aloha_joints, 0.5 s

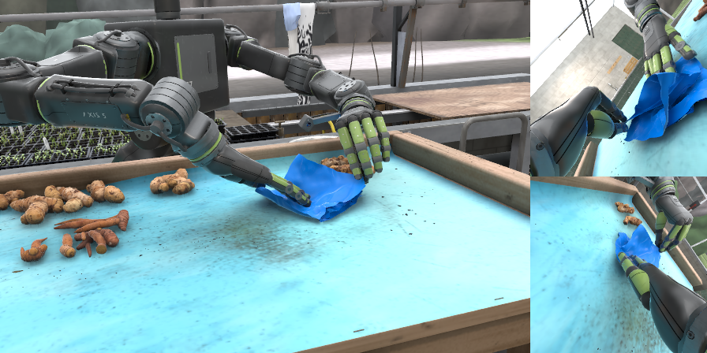R joints 67 76 -70 87 112 -63 -59, 475 -405 887, 6 -5 -100, 50 87 -1, 32, tips 56 104 74, 25 144 96, 3 157 97, -18 144 99, -40 123 85. L joints 75 -13 -79 38 131 -20 -81, 619 -272 950, 43 -53 -73, -7 79 -61, 0, tips 15 -34 127, 21 -48 125, 4 -47 125, -12 -47 121, -28 -49 109. Torso joints 374. Camera 843 -971 1181, -48 82 -31, 87 49 -5
[1.310, -0.220, -1.380, 0.658, 2.281, -0.342, -1.413, 0.00, 0.015, -0.034, 0.127, 0.021, -0.048, 0.125, 0.004, -0.047, 0.125, -0.012, -0.047, 0.121, -0.028, -0.049, 0.109, 1.165, 1.322, -1.214, 1.511, 1.959, -1.092, -1.034, 0.33, 0.056, 0.104, 0.074, 0.025, 0.144, 0.096, 0.003, 0.157, 0.097, -0.018, 0.144, 0.099, -0.040, 0.123, 0.085, 0.374]

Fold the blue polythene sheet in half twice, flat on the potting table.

[1.316, -0.235, -1.341, 0.603, 2.286, -0.381, -1.452, 0.00, 0.015, -0.035, 0.126, 0.021, -0.048, 0.125, 0.004, -0.046, 0.125, -0.013, -0.047, 0.121, -0.027, -0.050, 0.109, 1.167, 1.318, -1.221, 1.511, 1.941, -1.106, -1.030, 0.30, 0.056, 0.104, 0.074, 0.026, 0.142, 0.099, 0.005, 0.154, 0.102, -0.018, 0.146, 0.096, -0.040, 0.123, 0.085, 0.374]
